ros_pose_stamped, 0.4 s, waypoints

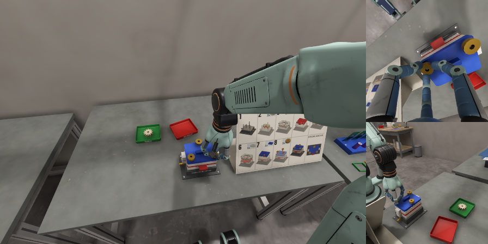R 336 -17 128, -1 1 -100, 93 36 -1, 20, tips 0 -18 146, 16 9 146, -16 8 146. Base. Camera 56 188 619, 69 -19 -70, -27 -96 0
pose: {position: {x: 0.3364, y: -0.0165, z: 0.1282}, orientation: {x: -0.568, y: -0.823, z: 0.000, w: 0.005}}
gripper: {position: 0.0204}
thumb: {thumb_x: 0.0000, thumb_y: -0.0183, thumb_z: 0.1462}
index: {index_x: 0.0158, index_y: 0.0093, index_z: 0.1461}
middle: {middle_x: -0.0161, middle_y: 0.0079, middle_z: 0.1463}
base: {forward: 0.0000, left: 0.0000, turn_left: 0.000}

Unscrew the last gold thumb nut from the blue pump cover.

pose: {position: {x: 0.3367, y: -0.0165, z: 0.1293}, orientation: {x: -0.132, y: -0.991, z: -0.001, w: 0.004}}
gripper: {position: 0.0054}
thumb: {thumb_x: 0.0000, thumb_y: -0.0015, thumb_z: 0.1373}
index: {index_x: -0.0047, index_y: -0.0034, index_z: 0.1329}
middle: {middle_x: 0.0078, middle_y: -0.0011, middle_z: 0.1323}
base: {forward: 0.0001, left: 0.0000, turn_left: 0.000}
